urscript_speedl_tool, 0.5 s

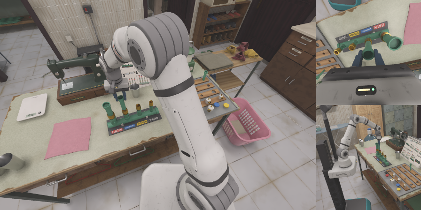R -200 560 488, 0 100 -1, -99 0 -16, 33. Camera 805, 0 78 62, 100 0 0

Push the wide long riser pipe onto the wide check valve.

speedl(in_tool([-0.004, 0.000, 0.016, 0.00, 0.00, 0.00]), a=5)
rq_move(202)
